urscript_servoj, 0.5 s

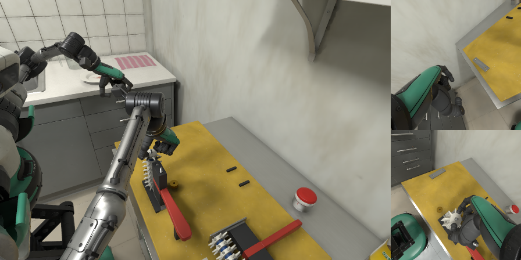R joints 134 57 -101 114 111 -76 37, 428 -125 187, -32 7 -94, 87 42 -27, 14, tips 18 26 107, 17 66 108, 7 45 65, -10 43 57, -22 41 52. L joints 127 74 -83 132 87 -90 57, 417 219 210, 0 0 -100, -100 0 0, 28, tips 16 -17 107, 16 -77 107, 6 -44 74, -10 -40 66, -22 -39 60. Torso joints 215. Base. Camera 299 -564 613, 42 69 -59, 87 -49 6
servoj([2.3357, 1.0023, -1.7586, 1.9948, 1.9427, -1.3189, 0.6467]) # right
rq_move(217) # right
set_thumb([0.018, 0.026, 0.107]) # right
set_index([0.017, 0.066, 0.108]) # right
set_middle([0.007, 0.045, 0.065]) # right
set_ring([-0.010, 0.043, 0.057]) # right
set_little([-0.022, 0.041, 0.052]) # right
servoj([2.2120, 1.2949, -1.4530, 2.2957, 1.5110, -1.5676, 0.9975]) # left
rq_move(181) # left
set_thumb([0.016, -0.017, 0.107]) # left
set_index([0.016, -0.077, 0.107]) # left
set_middle([0.006, -0.044, 0.074]) # left
set_ring([-0.010, -0.040, 0.066]) # left
set_little([-0.022, -0.039, 0.060]) # left
set_torso([0.215])
set_base([0.000, 0.000, 0.0000])

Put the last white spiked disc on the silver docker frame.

servoj([2.3307, 1.0093, -1.7638, 2.0080, 1.9292, -1.3108, 0.6644]) # right
rq_move(227) # right
set_thumb([0.018, 0.028, 0.106]) # right
set_index([0.018, 0.063, 0.107]) # right
set_little([-0.022, 0.042, 0.052]) # right
set_thumb([0.016, -0.018, 0.107]) # left
set_index([0.016, -0.076, 0.108]) # left
set_ring([-0.010, -0.040, 0.065]) # left
set_little([-0.021, -0.039, 0.060]) # left
